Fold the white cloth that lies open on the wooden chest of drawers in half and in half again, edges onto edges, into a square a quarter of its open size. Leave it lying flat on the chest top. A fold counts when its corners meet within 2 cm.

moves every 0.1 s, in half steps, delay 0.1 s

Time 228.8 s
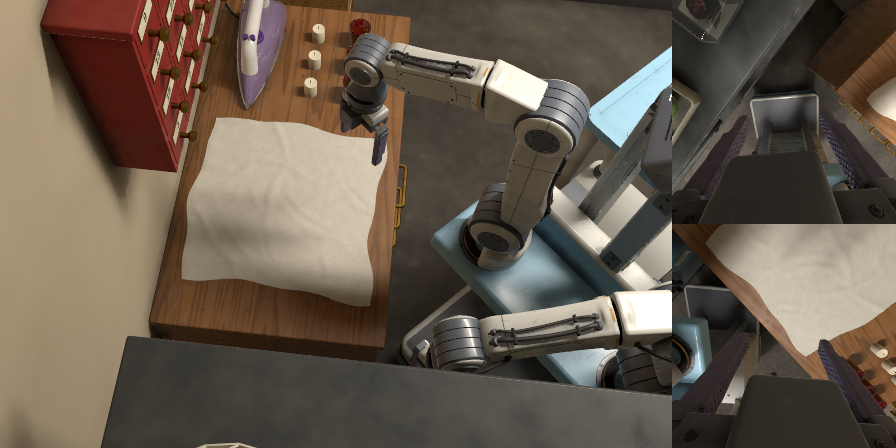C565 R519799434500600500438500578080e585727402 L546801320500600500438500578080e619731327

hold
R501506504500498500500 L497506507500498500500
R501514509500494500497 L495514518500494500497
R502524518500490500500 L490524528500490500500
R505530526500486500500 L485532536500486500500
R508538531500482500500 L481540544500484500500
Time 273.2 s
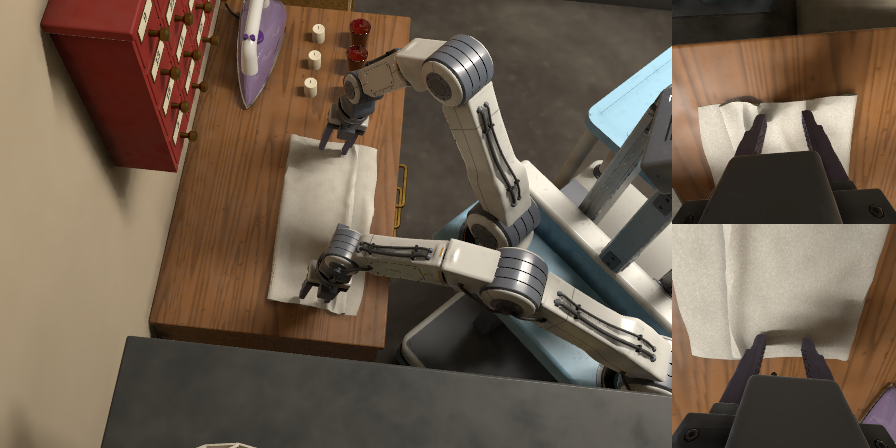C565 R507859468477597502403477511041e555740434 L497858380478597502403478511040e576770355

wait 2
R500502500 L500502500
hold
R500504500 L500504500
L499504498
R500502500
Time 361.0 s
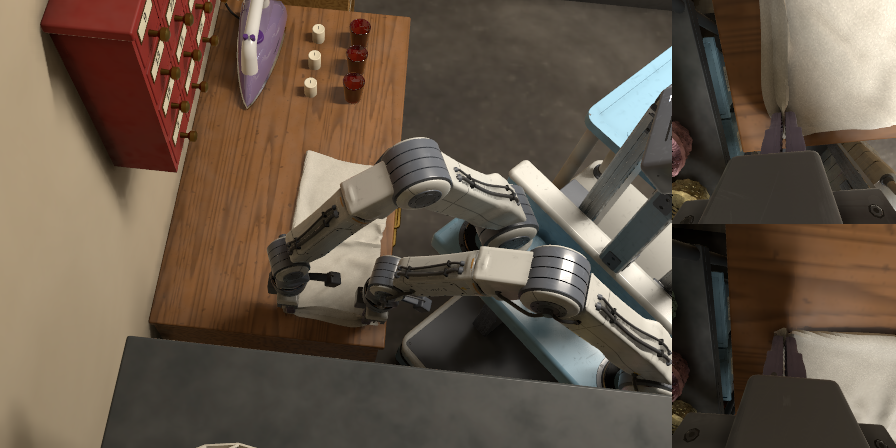C565 R486861376499600500511500599002e536745389 L524861370490599505511497599003e586754349

R499476506 L501474504502500503500
R498470504497500499500 L501466504502500503500
R499466503 L499464506503500505500
R499464503498500501500 L499464506503500505500
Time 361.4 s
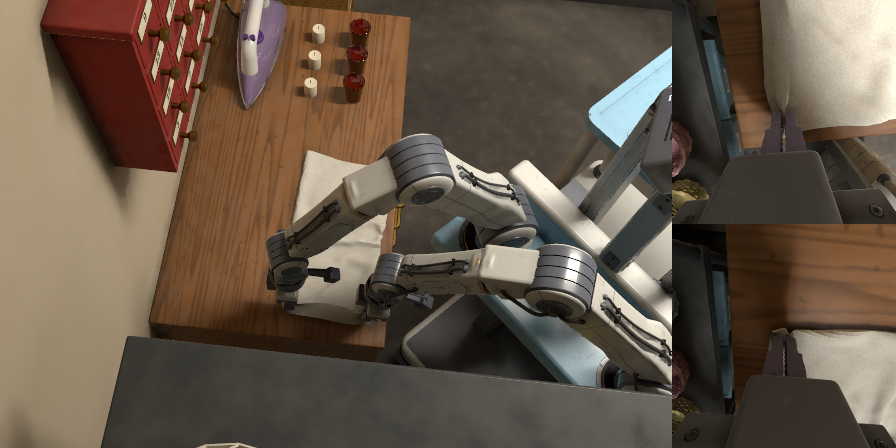C565 R485858376500600499511501599002e538744390 L524857371488599506511496599003e588751348

R498462504498500501500 L498464508505500504500
R498464504 L498466508504500502500
R499466503497500499500 L497468507502500503500
R501474502 L498472504502500503500
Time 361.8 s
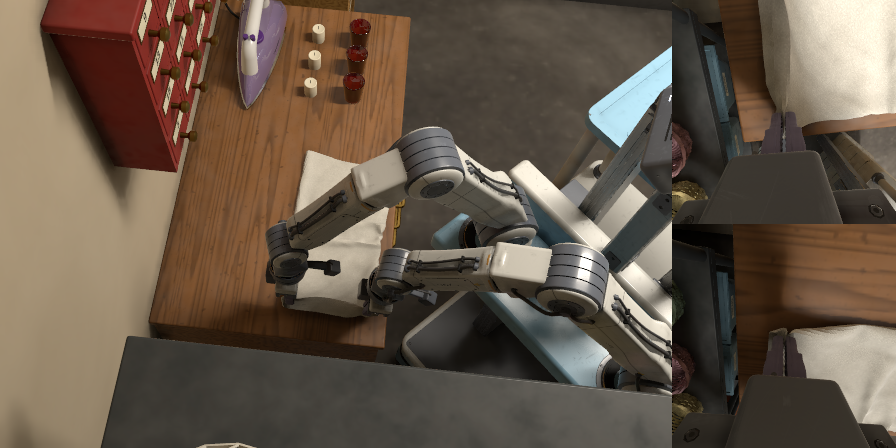C565 R485851377499600498511502599002e541741391 L524851372485599508511494599003e591748347

R499480503 L499478503
L499486503501500502500
hold
R500498500
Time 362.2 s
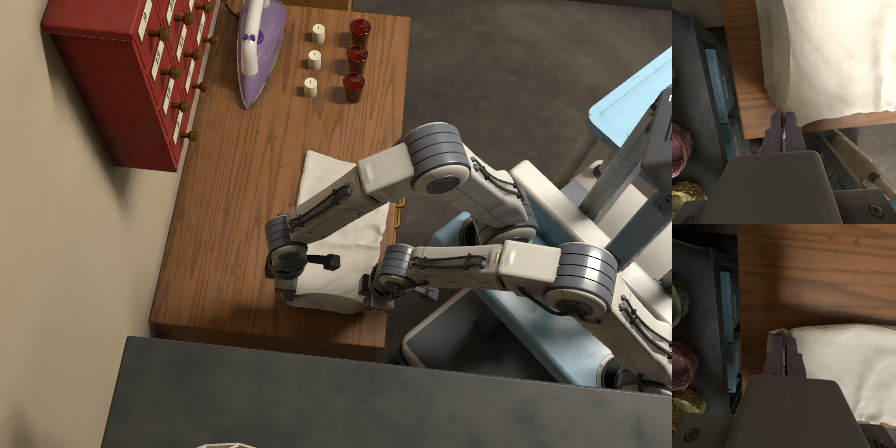C565 R485848377500600497511503599002e543740392 L523847372484598509512493599003e593747347

hold
R500500500498500501500
hold
hold
hold
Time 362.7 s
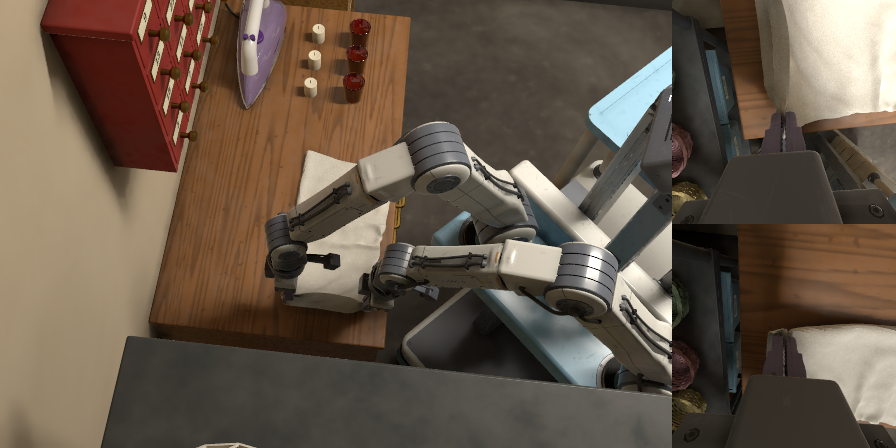C565 R485847377499600496511504599002e543740393 L523847372484598509512493599003e593746347

R501492502 L500492500
R499484503498500501500 L500482500503500501500
R498474501497500502500 L500472500504500502500
R499468498495500503500 L500466500
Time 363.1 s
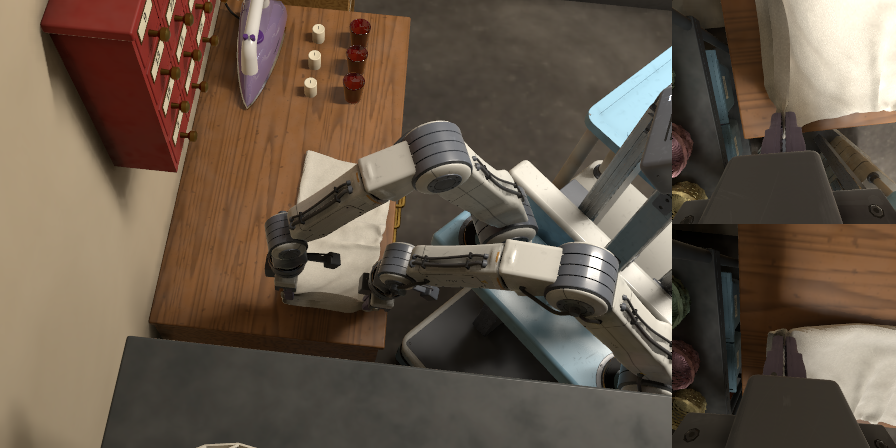C565 R485846378499600496511504599002e544739393 L523846373483598509512493599003e594746346

R499462498494500502500 L500462500504500502500
R499458498494500502500 L498456501504500502500
R497456499494500502500 L498454501504500502500
R497454502494500502500 L497452502505500504500
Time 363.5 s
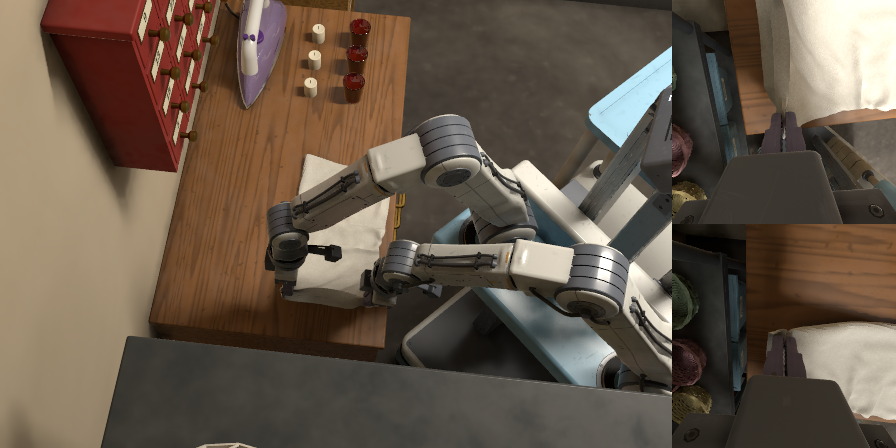C565 R485840378498600493511507599002e547737394 L523839372482598511512491599003e597744345

R497448502492500503500 L497450499
R497442502492500503500 L497446499505502504500
R498438501491500504500 L497442499505502504500
R496438501491500504500 L496440498505500504500
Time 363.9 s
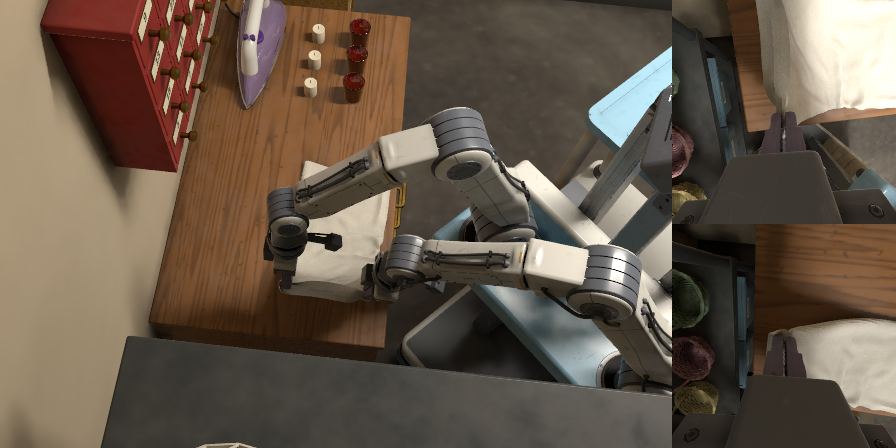C565 R484832378496599489511512599002e551735396 L523831373480597514512489599003e600741343

R497438502491500504500 L497436499505500504500
R496436501491500504500 L496434501505500504500
R497434499491500504500 L497432502506500501500
R496432498491500504500 L496432501506500501500
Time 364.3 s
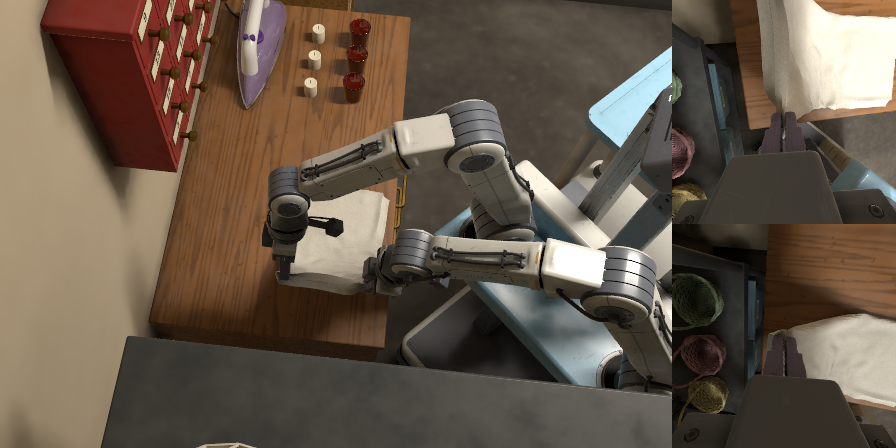C565 R484821378494598483511517598002e556733398 L522820372478596517513486598003e604738342

R496430501489500502500 L497430502506500501500
R497430499489500502500 L497430502505500504500
R497430499489500502500 L496432501505500504500
R499430498491500504500 L496434498
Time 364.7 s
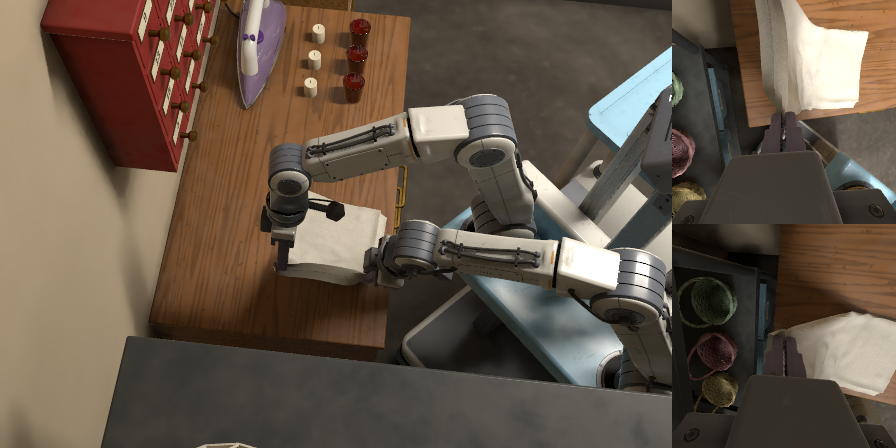C565 R483809378492597477510523597002e560731399 L521808373477595520513483598003e606737340

R499430498489500502500 L495434496504502502500
R499430496489500502500 L497434495506502501500
R498430494489500502500 L497434492
R497432495491500504500 L498432489504500502500
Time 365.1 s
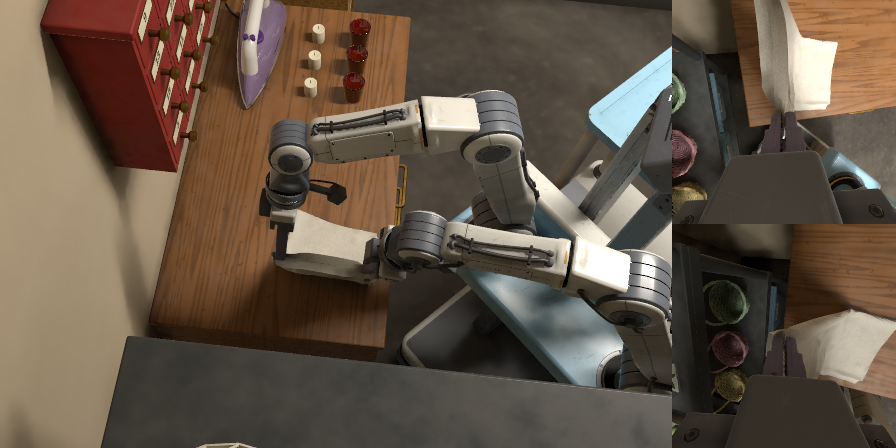C565 R483797378491595472510529595002e562731400 L521796372475594522514481597003e607736339

R494434494491500504500 L498434489504500502500
R493436493489498502500 L496436491504500502500
R494438492489498502500 L496438491504500502500
R494440492489500502500 L494440492504500502500
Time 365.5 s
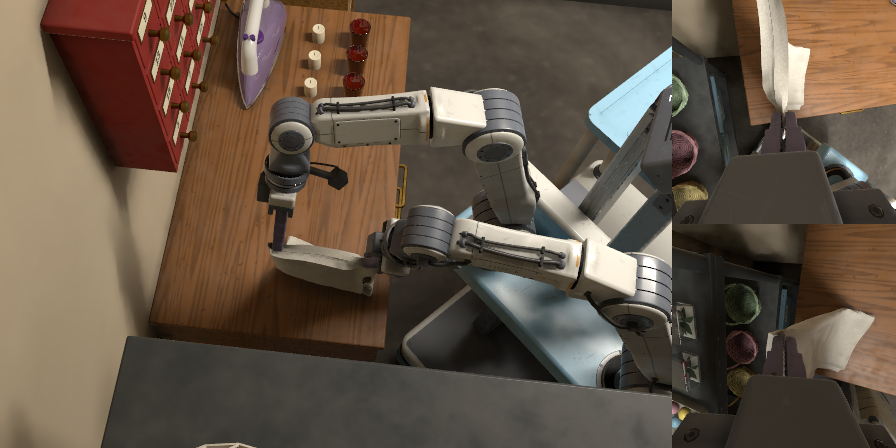C565 R482785377489593466509535593002e563731401 L520785370474593524514479597003e607736338

R497442492492500503500 L497440492504500502500
R497444492492500503500 L497442492
R497446492492500503500 L497446492503500501500
R498450494491500501500 L496452493503500501500
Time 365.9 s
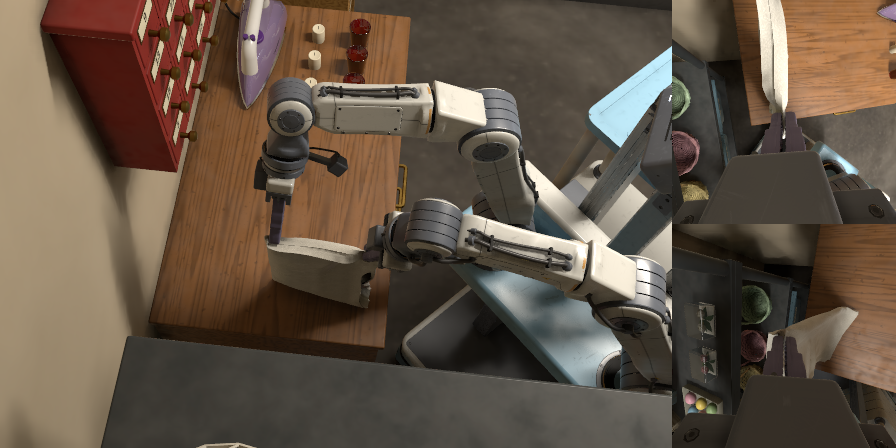C565 R481775375488591461508540591002e561731401 L519774369473593526514477596003e605737338

R497454492491500501500 L497458492
R497458492 L497460492503500501500
R499462491494500502500 L500464493
R499466488 L498468494503500501500
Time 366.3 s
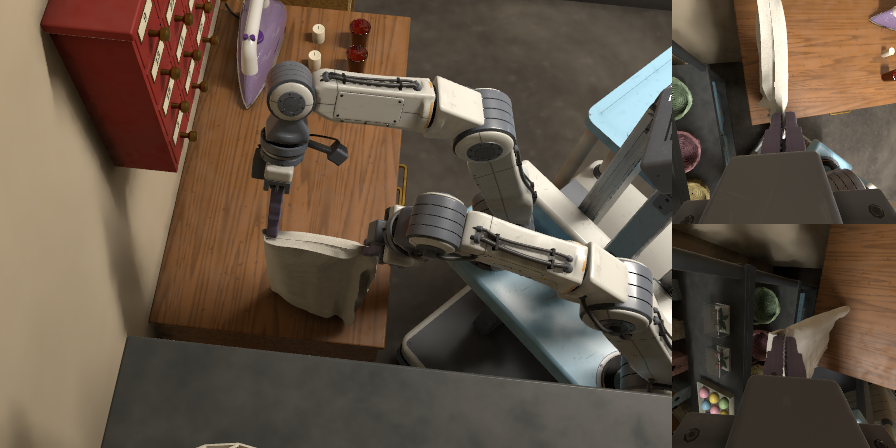C565 R481766374487589457508544590002e559732402 L519766368473592527514476596003e601739338

R499472491494500502500 L498472494
R498476494 L497478495
R498486497
R499492498 L500494500
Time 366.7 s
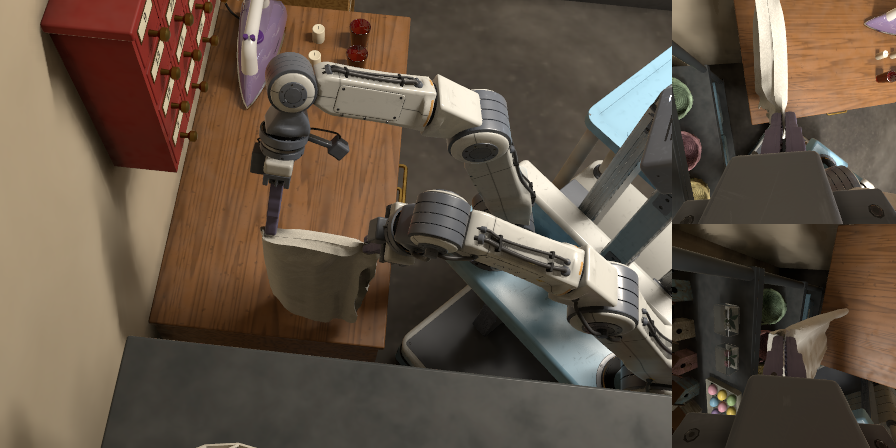C565 R481761373486588455508546588002e558732402 L519761367472592528514475596003e598742338

hold
hold
hold
hold
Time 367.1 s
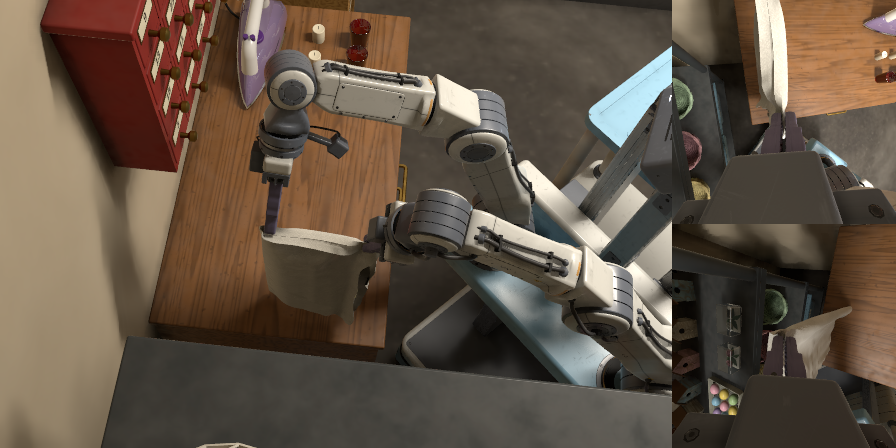C565 R481760372486588454508547588002e557732402 L518761367472592528514475596003e597742338

hold
hold
hold
hold
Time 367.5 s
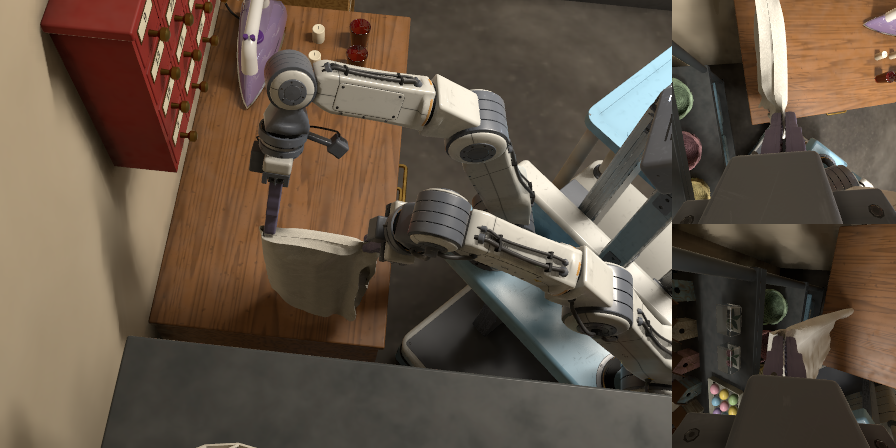C565 R481760372486588454508547588002e557732402 L519761367472592528514475596003e597742338

hold
hold
hold
hold
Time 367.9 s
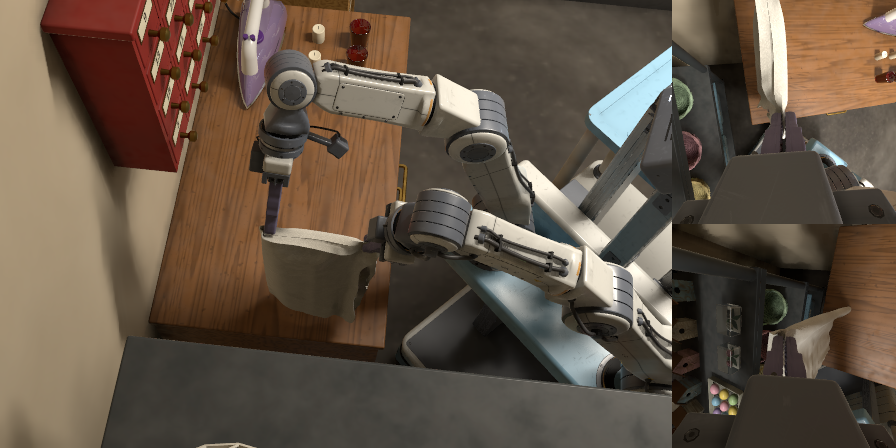C565 R481760372486588454508547588002e557732402 L519761367472592528514475596003e597742338

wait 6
R499500496498500501500 L500500493498500501500
R501500490496500501500 L501500487497500502500
R499500484 L501500483495500503500
R498500482496500501500 L500500481495500503500
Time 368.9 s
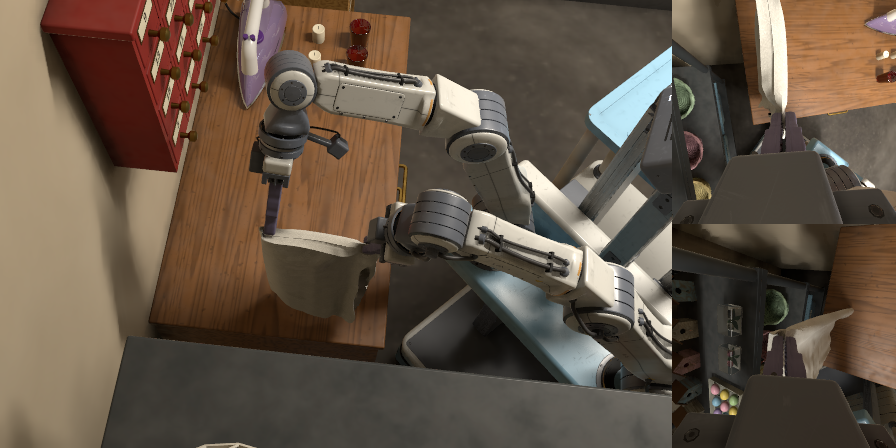C565 R480760372486588454507548588002e558732402 L519761366472592528514476596003e597742338

R497500481494500502500 L497500481493498504500
R497500478493500500500 L497498478493498504500
R498498475491500501500 L498498479492498506500
R498500475493500500500 L497500478492498506500
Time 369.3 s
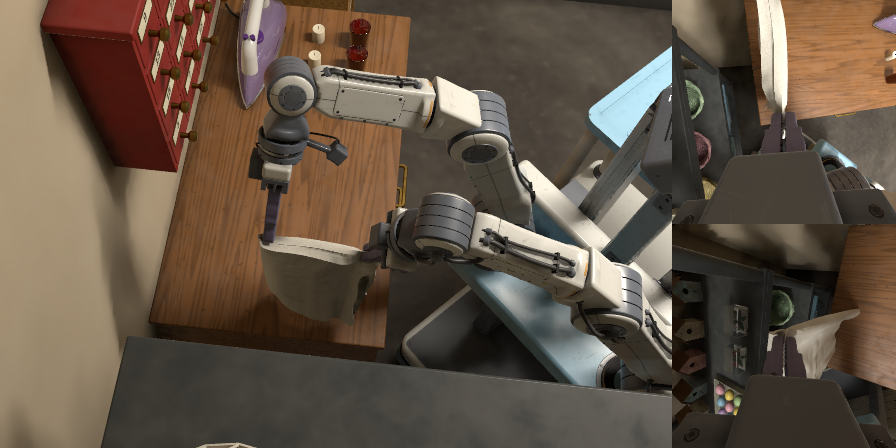C565 R480760368486586451507550586002e558732401 L518761362470592524514479597003e599740337

R497500473491500501500 L496502476492498506500
R498500472 L495500474491498504500
R497500471492498503500 L496500472491498504500
R497500471492498503500 L496500472491498504500
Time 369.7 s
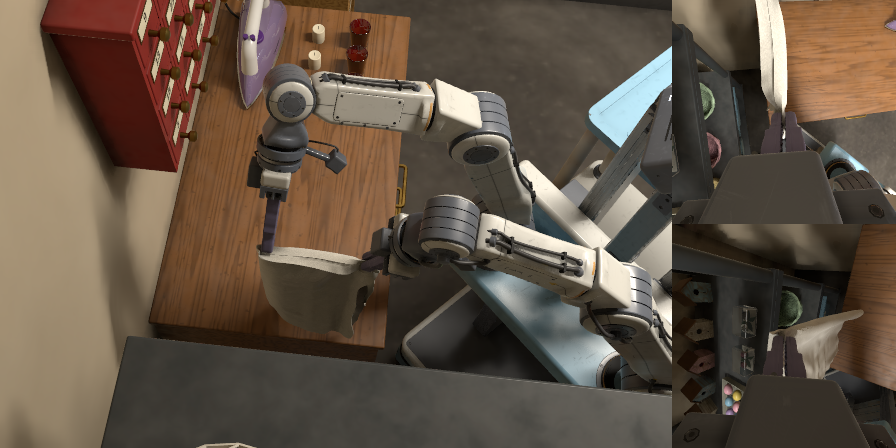C565 R480760364486584447507554584002e558732401 L518761358467592519514485598003e602739336

R497500471491500501500 L497500471491498504500
R497502471491500501500 L497500471491498504500
R496502472493500500500 L497500471491498504500
R496502469493500500500 L498500468489498502500
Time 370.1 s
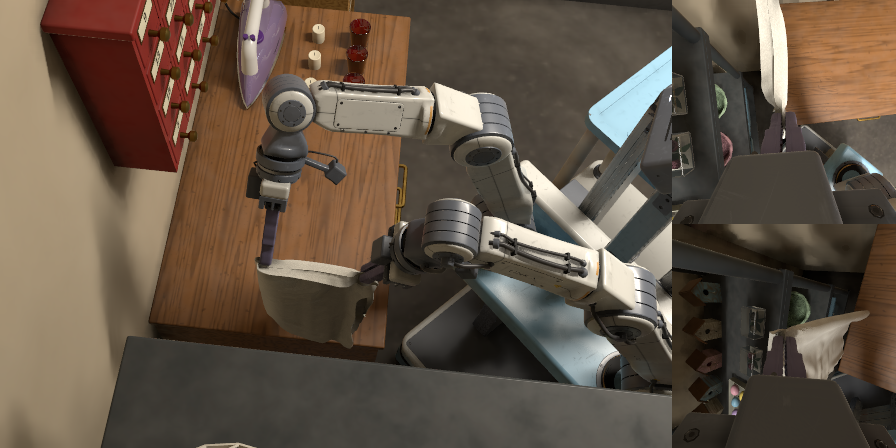C565 R479761359485581443506558581002e559732400 L517761353465593513513491599003e603738336

R495502467493500500500 L498502468489498502500
R497504466491500501500 L497504466489498502500
R496510464491500501500 L496510464488498501500
R497514463491498501500 L495514463488498501500
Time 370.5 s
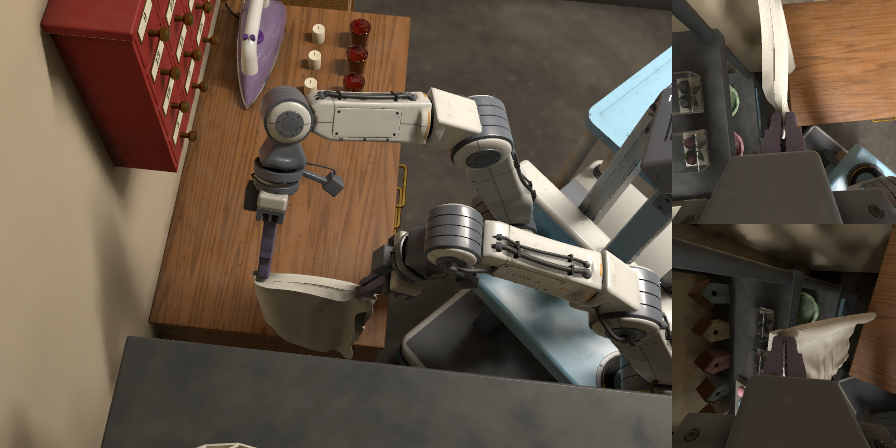C565 R478761353485578440506561579002e558732399 L516761348463593507512497599003e604738335

R496520464493498500500 L495522463488498501500
R496524472 L495526467490498499500
R496528479496500498500 L498532475493498497500
R497532488 L498534487495498496500
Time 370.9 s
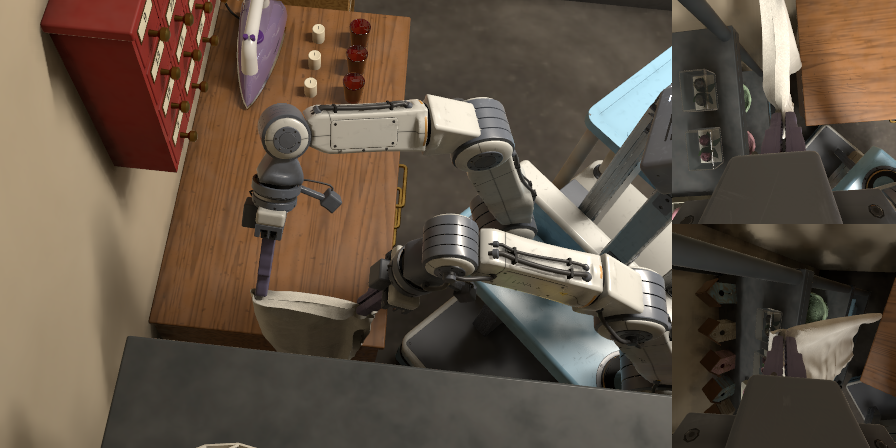C565 R478764347486576436505565576002e558732398 L516765342463593501511503599003e605737334

R498540497501500497500 L501540494497500492500
R501544502 L503546501499500491500
R502546503505498497500 L501548502501500490500
R502544506506498498500 L501546504503500491500
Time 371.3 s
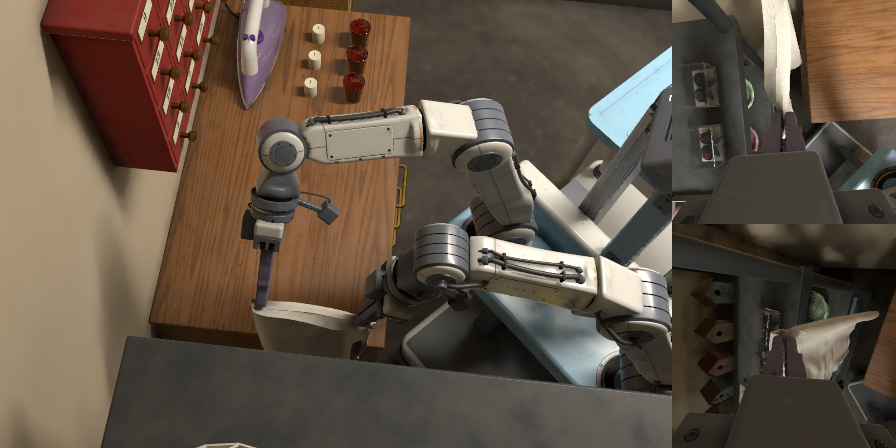C565 R477771346487576436506565576002e558732398 L516771340467594499510505599003e605737334

R503540515508500497500 L502540513506500491500
R503536527509500496500 L503534527510502493500
R506528542511500495500 L506528542514502496500
R504522553512500497500 L506520553517502496500
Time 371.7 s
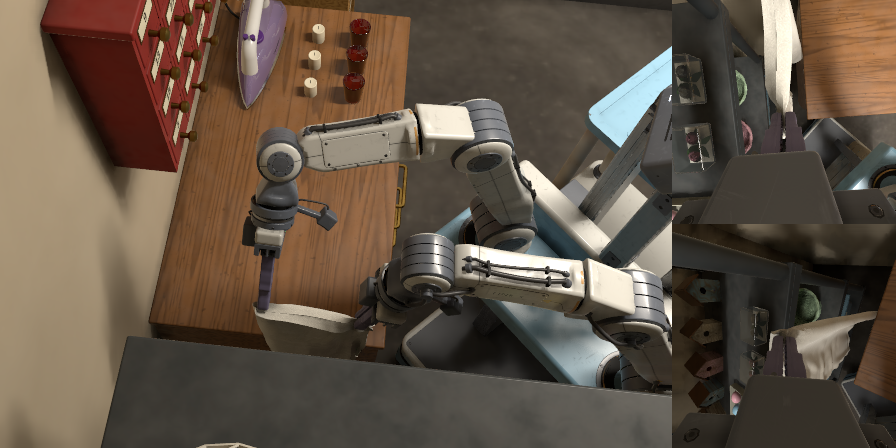C565 R478778348488579439507562578002e558732398 L516779342472596502511501599003e604737334

R505516559512500497500 L508514559519502497500
R506510560512500497500 L506506560519504497500
R509504564514500496500 L508502562519504497500
R510500565514500496500 L507500565518504495500
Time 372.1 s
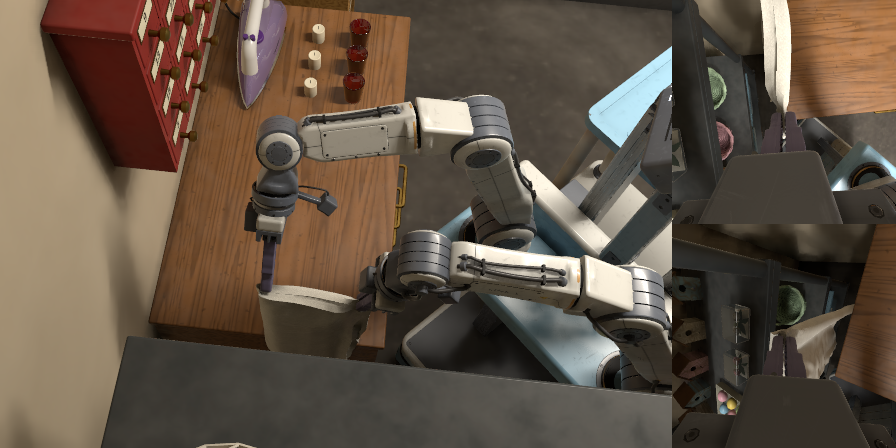C565 R479781357490583445508556583002e558732399 L517782351473596512512491599003e605737335

R510498570512500497500 L508500569520502494500
R510500573512500497500 L508502574521502496500
R510502573512498497500 L509502575522504497500
R508502574512498497500 L509500575522504497500
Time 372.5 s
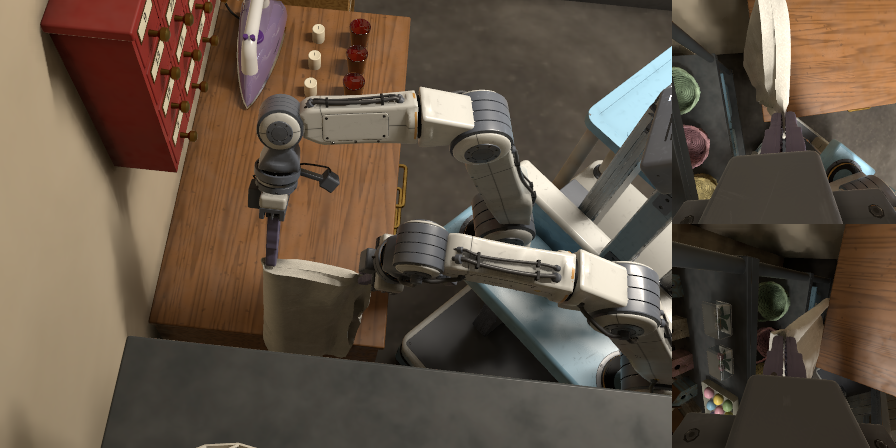C565 R480781369492587451509549586002e559732402 L518782363477594523513479597003e604738336

R506506575511500498500 L511502574522504497500
R506508575508500497500 L508504574524502496500
R509508575508500497500 L508506574525504498500
R509508575508500497500 L507506572525504498500
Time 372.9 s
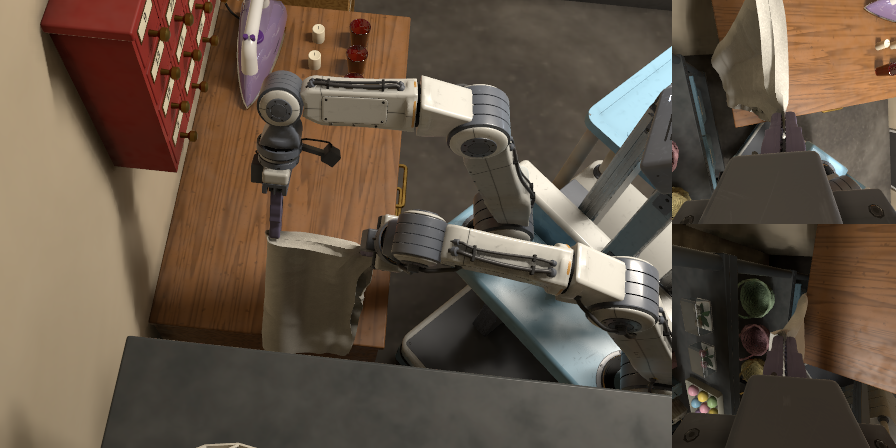C565 R481782382493590456509544589002e559732404 L519783376479591536515467593003e604738338

R509510571508500497500 L508508569525504498500
R511512567 L509510568522502497500
R508516562506500498500 L510516565518502498500
R507520558 L511520560516502499500
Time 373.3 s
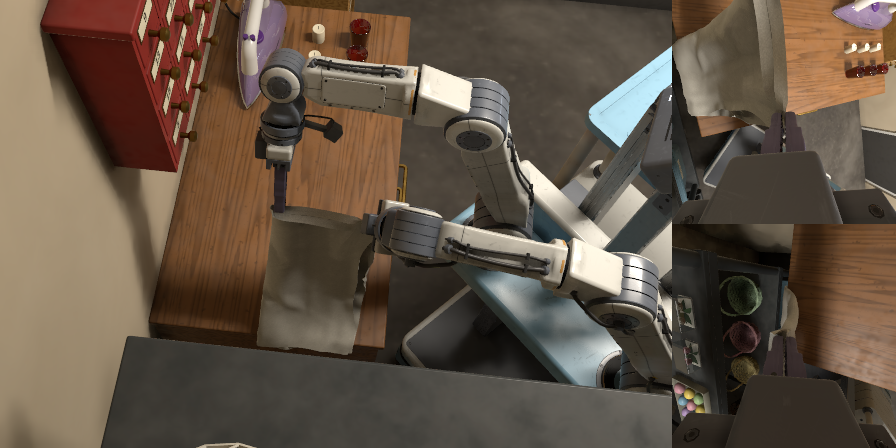C565 R483784395495591460510540591002e558732407 L521784388481585549516453587003e604738340

R506528553504500499500 L508528555513502498500
R506536549504500499500 L505536547513502498500
R506542546 L504542545512502499500
R504546543504500499500 L504546543511502498500
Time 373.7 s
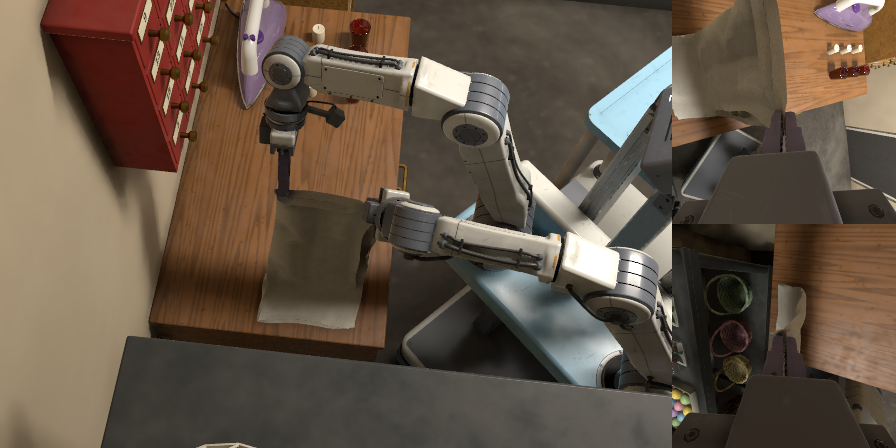C565 R484788404495592462510538592002e558732409 L522789398482581556517446583003e604738342

R503546541 L506546542511502498500
R502546539 L505548540511500498500
R503542537502500499500 L505546537509500499500
R504538536 L504542536508502497500
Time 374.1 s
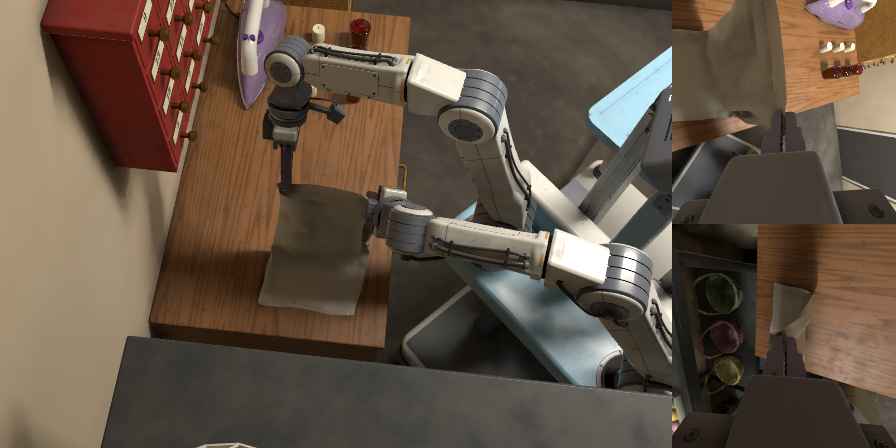C565 R484796412495593464510537592002e557733412 L523797406484577561517441579003e602740343

R503536534 L505536533508502497500
R503536534503500501500 L504534531508502497500
R505534533 L507530532508502497500
R504530531503500501500 L505530530508502497500
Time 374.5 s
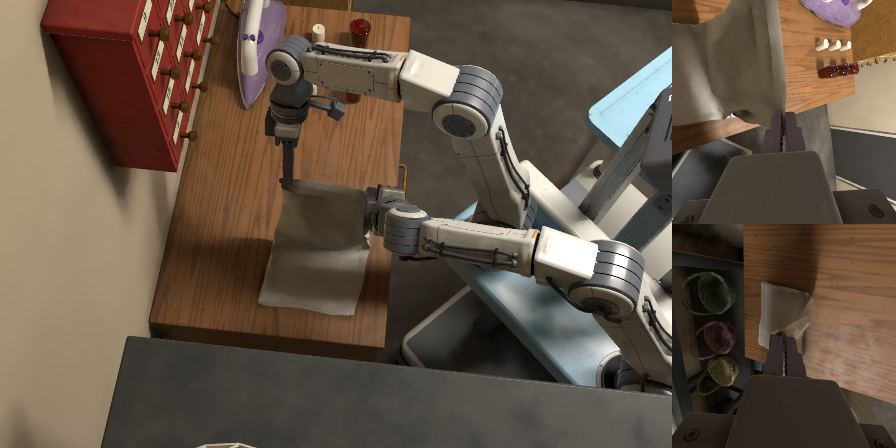C565 R485803418496593464510536593002e556734414 L523804412485574565516437576003e600741345

R504528528 L504530528506502498500
R505528526 L503528527506500498500
R505528526503500501500 L503526527506500498500
R504526524 L504524524506500498500
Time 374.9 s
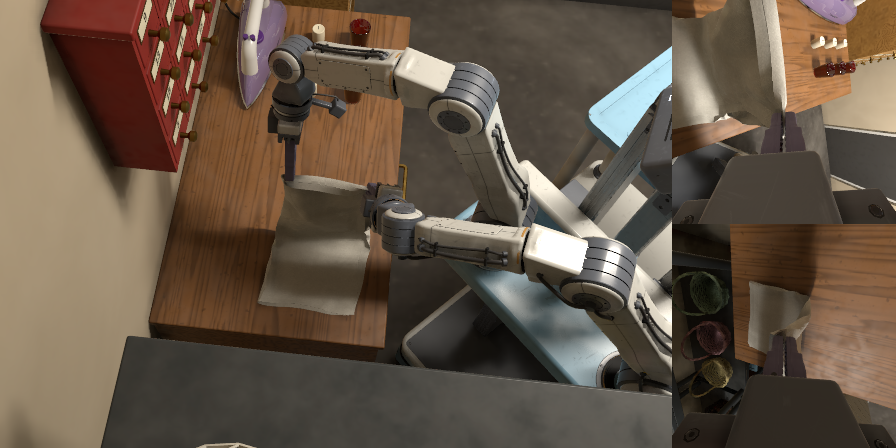C565 R486808423496594465510535593002e554735416 L524809417487572568516434573003e598743347

R501524523 L503522522506502498500
R500520522 L502520521506502498500
R502520521 L502520521
R502518518 L503518519504500499500
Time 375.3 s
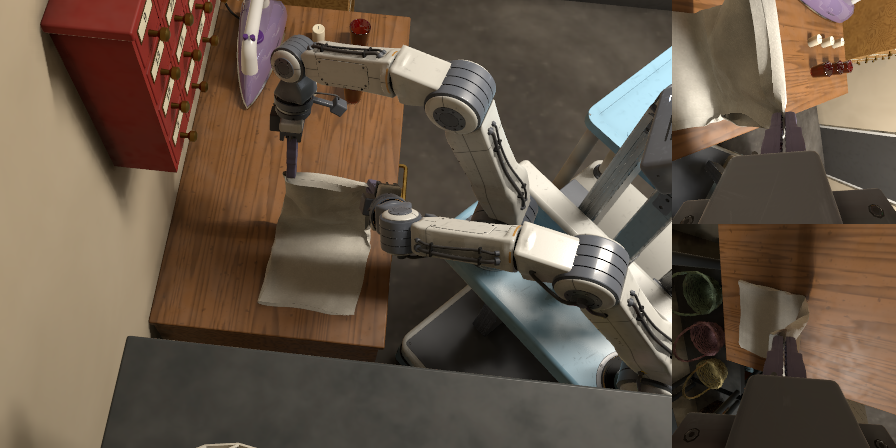C565 R486813427496594466510535593002e553736418 L524813421488570571516431571003e596745349

R501518516 L504516517504500499500
R502516513502500499500 L503514515
R501514512 L503514512503502498500
R501510509 L502512511
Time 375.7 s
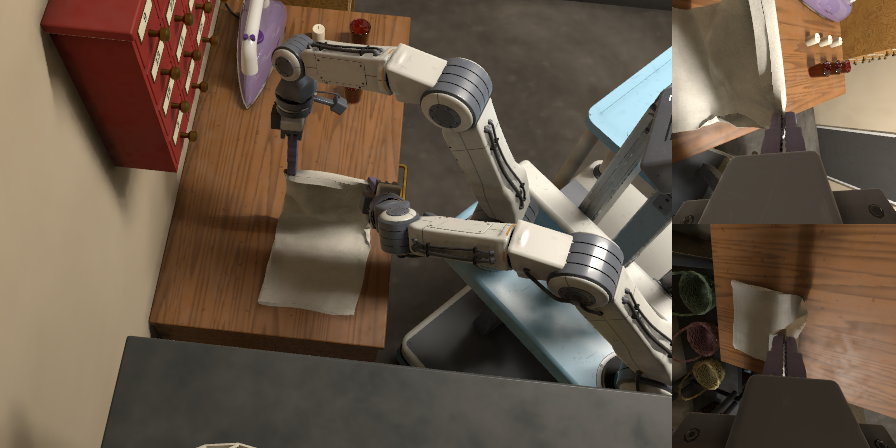C565 R486816430496594466510534593002e552736419 L525816424488568572516429569003e595746351

R502506506
hold
hold
R500500500
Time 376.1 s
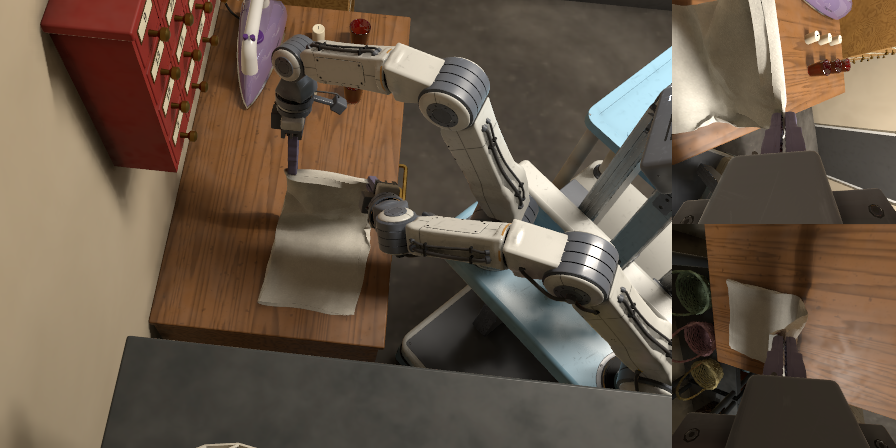C565 R486817431496594466510534594002e552737420 L525817425489568573516429568003e594747351

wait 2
R499500496 L498500494
R498500489 L495500489497500499500
R496500483 L493502483496500501500
R495500477 L494502480493498500500
